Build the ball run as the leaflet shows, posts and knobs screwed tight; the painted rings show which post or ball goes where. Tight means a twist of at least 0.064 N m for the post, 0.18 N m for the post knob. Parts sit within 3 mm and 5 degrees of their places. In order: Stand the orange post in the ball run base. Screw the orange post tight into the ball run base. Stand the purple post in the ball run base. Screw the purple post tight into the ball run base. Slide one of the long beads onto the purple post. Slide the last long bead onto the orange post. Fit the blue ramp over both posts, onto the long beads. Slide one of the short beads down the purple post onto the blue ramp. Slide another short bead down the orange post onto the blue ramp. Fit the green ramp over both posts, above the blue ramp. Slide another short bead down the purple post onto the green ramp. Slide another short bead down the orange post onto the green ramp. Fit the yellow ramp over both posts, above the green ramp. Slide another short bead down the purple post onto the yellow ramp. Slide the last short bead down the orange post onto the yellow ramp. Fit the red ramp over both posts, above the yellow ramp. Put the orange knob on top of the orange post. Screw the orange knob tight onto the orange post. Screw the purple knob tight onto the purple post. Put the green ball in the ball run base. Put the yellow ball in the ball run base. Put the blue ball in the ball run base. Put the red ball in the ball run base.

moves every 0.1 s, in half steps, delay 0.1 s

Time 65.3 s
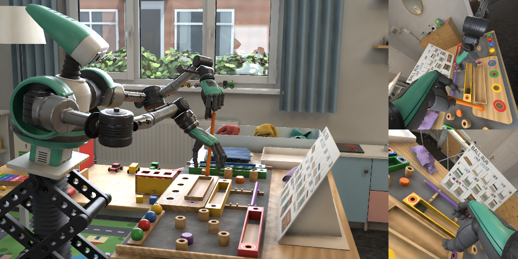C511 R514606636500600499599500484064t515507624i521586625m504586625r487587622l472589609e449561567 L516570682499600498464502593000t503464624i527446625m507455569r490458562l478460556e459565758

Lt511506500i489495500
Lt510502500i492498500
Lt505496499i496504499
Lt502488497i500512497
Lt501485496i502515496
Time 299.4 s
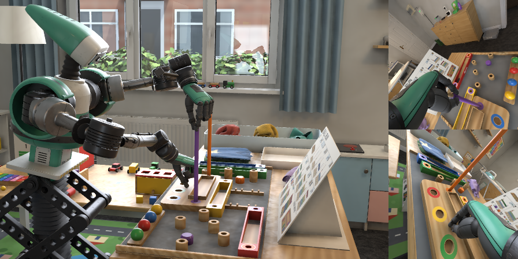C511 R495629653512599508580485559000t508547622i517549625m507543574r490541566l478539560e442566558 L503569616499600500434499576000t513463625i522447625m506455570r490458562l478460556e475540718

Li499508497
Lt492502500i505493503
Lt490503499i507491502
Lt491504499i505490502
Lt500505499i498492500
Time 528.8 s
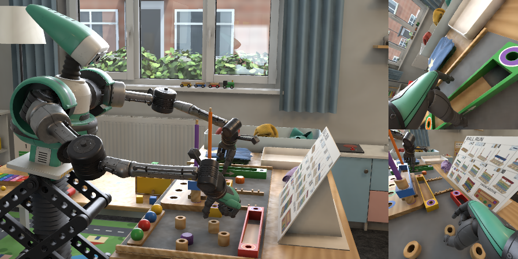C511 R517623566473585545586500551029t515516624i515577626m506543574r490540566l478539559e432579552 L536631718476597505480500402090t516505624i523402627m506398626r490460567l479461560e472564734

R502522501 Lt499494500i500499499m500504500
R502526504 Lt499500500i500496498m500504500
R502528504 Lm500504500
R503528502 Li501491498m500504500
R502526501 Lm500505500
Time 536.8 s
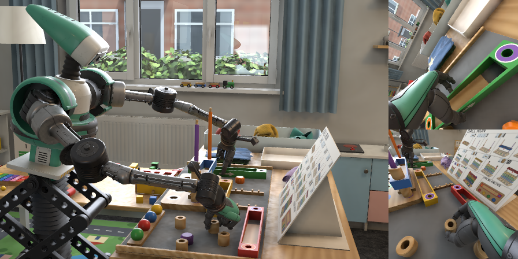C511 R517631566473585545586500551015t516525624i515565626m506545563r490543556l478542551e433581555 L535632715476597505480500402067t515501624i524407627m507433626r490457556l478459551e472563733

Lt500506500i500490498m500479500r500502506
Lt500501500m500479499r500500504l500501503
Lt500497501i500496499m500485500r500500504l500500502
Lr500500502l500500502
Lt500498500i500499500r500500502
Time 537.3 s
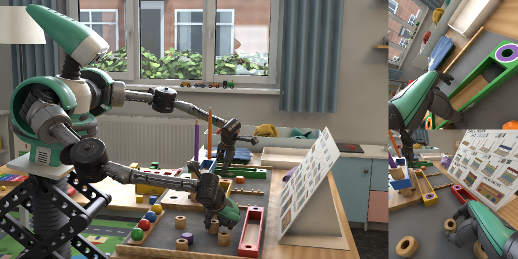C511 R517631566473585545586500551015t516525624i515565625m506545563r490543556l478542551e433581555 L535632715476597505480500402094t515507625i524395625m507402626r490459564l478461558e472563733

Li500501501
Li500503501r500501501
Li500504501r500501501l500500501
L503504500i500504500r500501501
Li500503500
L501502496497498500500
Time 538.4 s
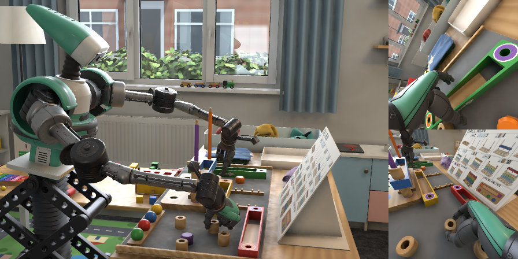C511 R517631566473585545586500551015t516525624i515565625m506545563r490543556l478542551e433581555 L534631712476597501483497401090t515506624i524401625m507401626r490460566l478461560e473564732

hold
hold
hold
Rt499511498 Lt500496500i500504500m499503499
L502506501t500490500i500510500m499508499
L503506500t500488500i500512500m500511500
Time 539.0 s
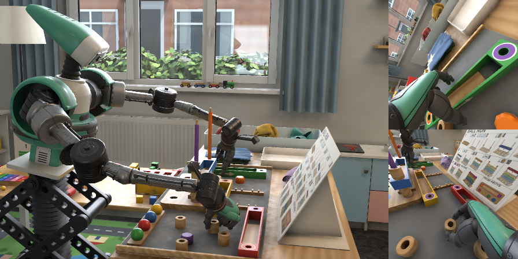C511 R517631566473585545586500551015t515525624i515565625m506545563r490543556l478542551e433581555 L534631712476597501484497401085t515503624i523404625m506403625r490460566l478461560e473564732

Lt500495500i500502500m500502500
Lt500494500i500503500m500504500l501500499
L503504500t500498500l501500500
Rt501512497 Lt500496500i500504500m500505500
Lt500497500i500501500m500502500
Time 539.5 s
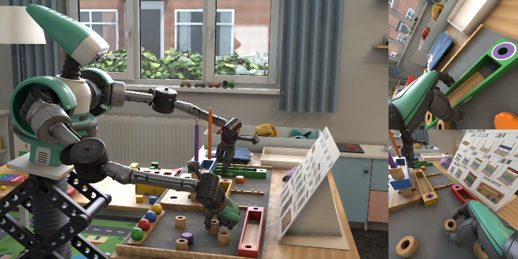C511 R517631566473585545586500551015t515525624i515565625m506545563r490543556l478542551e433581555 L534631711476597501484497401065t515493624i523413625m506412625r490460566l479461560e473564732

Lt500488500i500505500m500505500r500500498l500500498
Lt500498500i500501500m500501500r499500500l499500500
Lt500493500i500505500m500505500r500500499l500500499
Lt499499500m500504500r500500501l500500501
Lt500497500i500505500m500505500
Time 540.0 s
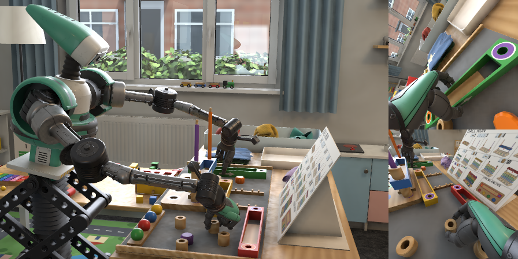C511 R517631566473585545586500551015t515525624i515565626m506545563r490543556l478542551e433581555 L534631711476597501484497401052t515485625i523418626m506417625r490460565l479461559e473564732

Lt500497500i500505500m500505500
Li500505500m500505500
Li500501500m500501500
Rt502511498 Lt501489498i500504499m500504499r500499498l500500498
Lt501481496i499508499m500508498r500500497
Lt501479495i499510498m500510497r500500497l501500497
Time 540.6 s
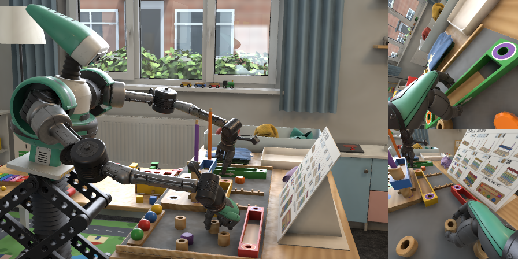C511 R517631566473585545586500551015t515525624i515565625m506545563r490543556l478542551e433581555 L534631711476597501484497401047t515483625i524421625m506421625r490460565l479461559e473564732

Lt501478495i499512498m500512497r500500497
Lr500500497l501499498
Lr500500497l501499498
Lr500500497l500500498
Ll500500498
Lr500499497l500500498
L503502502
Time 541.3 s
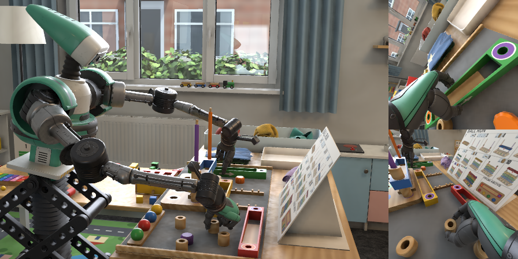C511 R517631566473585545586500551015t516525624i515565625m506545563r490543556l478542551e433581555 L534631711476597501484497401045t515482624i524422625m506422625r490460559l479460553e473564732

R502500501 L502494504l500499498
R502494501 L502484507
R502484501 L506468512r499499499
R500476503 L510456517
R502468501e489486482 L514450528
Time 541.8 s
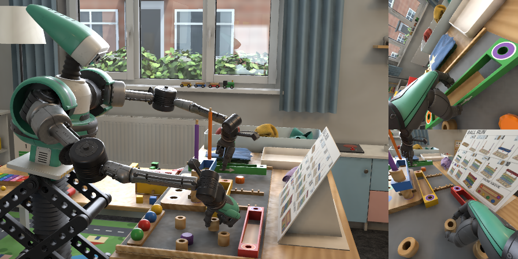C511 R517628566473585545586500551015t516525624i515565625m506545563r490543556l478542551e433580553 L535625713476597501484497401045t515482624i524422625m506422625r490458556l478459551e472561734

R503460502e489482482 L519452534r500498499l500499500
R504452508 L520452537
R505446516 L518454536
R507440528500502500500 L516458532500508500500
R510434537502504501500 L516464529500516500500
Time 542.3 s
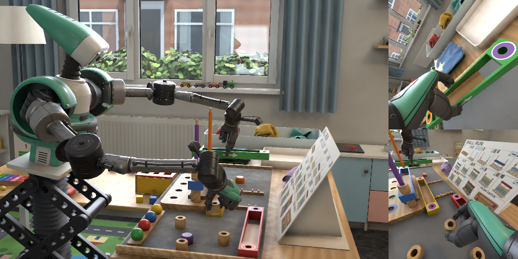C511 R518616568473585545586500551015t516525624i515565625m506545563r490543556l478542551e431577551 L538613721476597501483496401045t515482624i524422625m506422625r490457556l478458551e472556737

R512426544502504501500 L514470531500522500500e491472526
R514420548500504500500 L514474531500526500500
R515418546500504500500 L514474528500528500500
R515416546 L512474527500528500500
R512422554500504500500e505472496 L514472528500526500500
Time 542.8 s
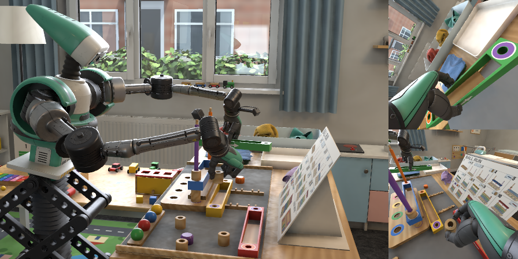C511 R521593581475585547588500548015t516525624i515565625m506545563r490543556l478542551e433571550 L542604730477597507460497409045t515482624i524422625m506422625r490457556l478458551e468550745

R511428563500504500500e504474495 L513474530500526500500
R509432569500504500500 L513474530500528500500
R508436573 L511476528500528500500
R508434576502502501500 L509474522500526500500
R507436575502504501500t500512497 L504478515500526500500
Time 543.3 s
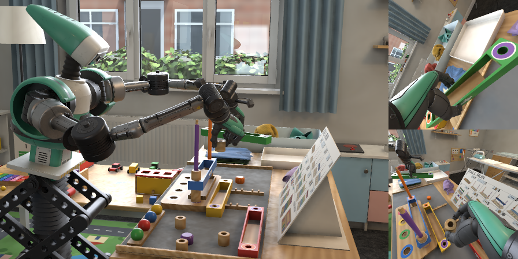C511 R523576597476585547589500545015t516525624i515565625m506545563r490543556l478542551e437566551 L544597736479597512440497420045t515482624i524422625m506422625r490457556l478458551e465548751

R507436575500504500500 L503480510500528500500
R507436575 L501478508500528500500
R507438575500504500500 L501476508498526499500
R504444578e514472515 L503478510498526499500
R499464589501504498500e510480513 L501478508500528500500e479484522
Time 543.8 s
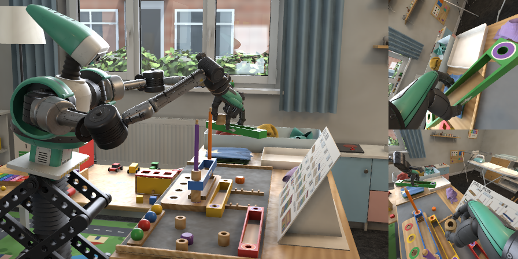C511 R524559616477585548591500542015t515525624i515565626m506545563r490543556l478542551e444559558 L544590739483597517422497437045t515482624i524422625m507422625r490457556l478458551e460546758

R493482600501504498500 L500476510500528500500
R491494603500504500500 L500478510500526500500
R492498601500504500500 L501480508500526500500
R494498598500504500500 L503480510499528502500
R494496595500504500500 L502480511499528502500
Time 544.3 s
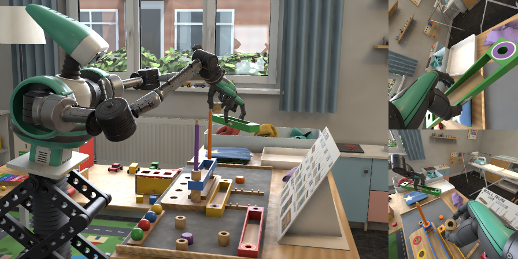C511 R521554644479585549592500539015t515525624i515565625m506545563r490543556l478542551e450555569 L544583741488597521408497461045t515482624i524422625m507422625r490457556l478458551e453544764

R494496595500504500500 L502480511500526500500
R495494596501504498500e513486530 L499480512500526500500
R497500590500504500500e511486528 L500480510500528500500t502478495
R499504582e511490528 L502478511498528499500
R499508572 L502480511498526499500
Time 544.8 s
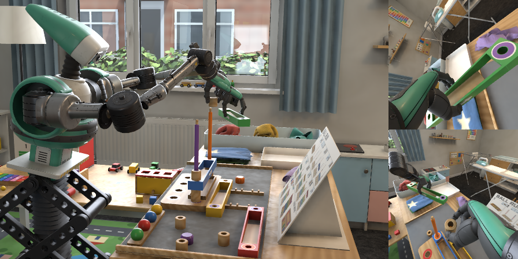C511 R519553666481585549593500536015t515525624i515565625m506545563r490543556l478542551e455552578 L543578743493597524402497483045t515482624i524422625m507422625r490457556l478458551e449544768

R499508562 L502478511500526500500
R498508553 L500478510500528500500
R498508546 L501476508500528500500
R500508537 L503478510500526500500
R503506530 L503482510500522500500e490488507
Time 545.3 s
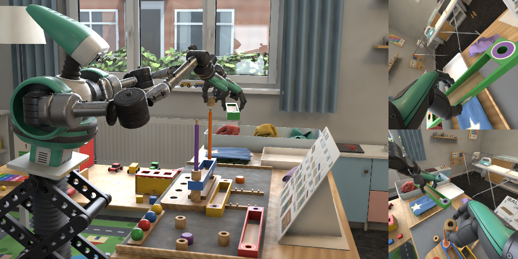C511 R518555681481585549593500536015t515525624i515565625m506545563r490543556l478542551e458550589 L543571746500597524401498510045t516482624i524422625m507422625r490457556l478458551e445545771

R504506521 L502488507499516502500
R503504512 L502494504499510502500
R502504507 L502500501500506500500
hold
R503502502
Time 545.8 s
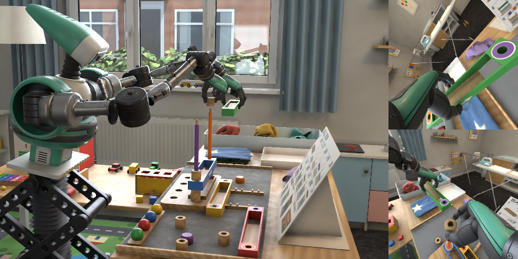C511 R518556684481585549593500536015t515525624i515565625m506545563r490543556l478542551e458550591 L543569747502597524402498519045t516482624i524422625m507422625r490457556l478458551e444544772

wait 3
R505504504
hold
R504508505503500500500
R505512506504500498500
R506514505
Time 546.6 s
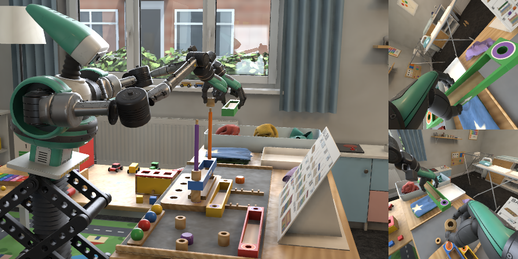C511 R518556684481585550593500536015t515525624i515565625m506545563r490543556l478542551e458551591 L543569747502597524402497519045t516482624i524422625m507422625r490457556l478458551e444543772

R505512504 L503502502
R503514502
R503514502
R503514502
R503514502
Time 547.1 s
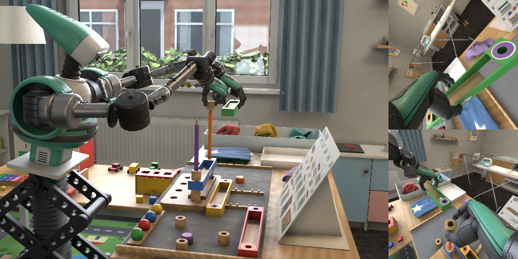C511 R518559685482584551593498536015t515525624i515565625m506545563r490543556l478542551e458553591 L543569747502597524402497519045t516482624i524422625m507422625r490457556l478458551e444544772

R503514502
R503512502
R503514502
R504514501
R504516501
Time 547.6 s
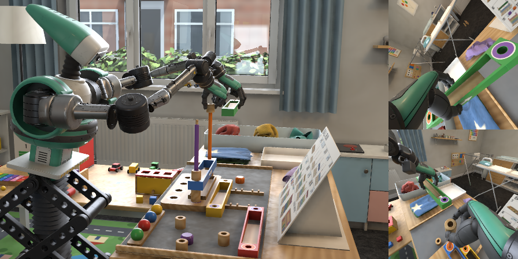C511 R518562685482584551593498536015t515525624i515565625m506545563r490543556l478542551e458555590 L543569747502597524402497519045t516482624i524422625m507422625r490457556l478458551e444544772

R503514502
R502512504
R502510504
hold
hold
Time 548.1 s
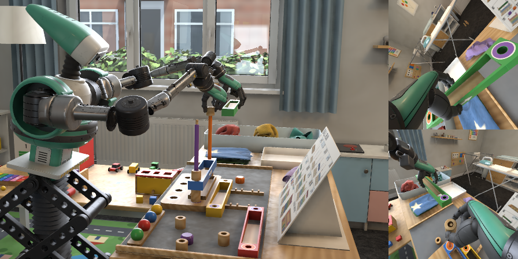C511 R518565684482584551593498536015t515525624i515565625m506545563r490543556l478542551e458556589 L543569747502597524402497519045t516482624i524422625m507422625r490457556l478458551e444544772

hold
R505510504
R505518504
R506534502
R506546502e495518474
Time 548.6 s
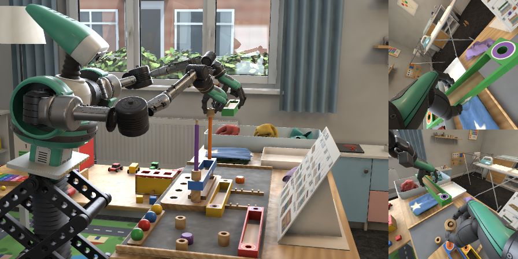C511 R518567685482584551593498536015t515525624i515565625m506545563r490543556l478542551e458557589 L543569747502597524402498519045t516482624i524422625m507422625r490457556l478458551e444544772

R506554502500502500500
R506556502
R503556502
R503556502
R503556502 L503504502
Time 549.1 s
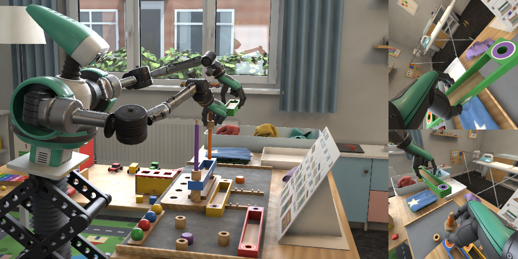C511 R518579684482584551594498535015t515525624i515565625m506545563r490543556l478542551e457563587 L543569747502597524402498519045t516482624i524422625m507422625r490457556l478458551e444544772

R503556502
R502558504
R502558504
R503558502
R504558501e489520482
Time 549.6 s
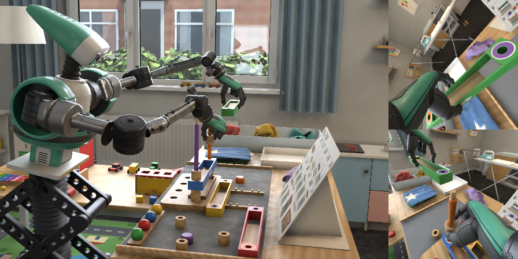C511 R518594685482584551594498535015t515525624i515564625m506545563r490543556l478542551e455571586 L543569747502597524402497519045t516482624i524422625m507422625r490457556l478458551e444544772

R504554501
R503548502
R503538502
R505524504
R505512504
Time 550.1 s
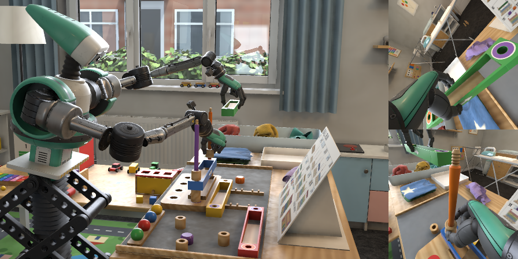C511 R518606684482584551594498535014t515526624i516563625m506545563r490543556l478542551e453576586 L543569747502597524402497519045t516482624i524422625m507422625r490457556l478458551e444544772

hold
hold
hold
Rt501506499i500496499
Rt500501500i500500501
Rt500499500i500501500
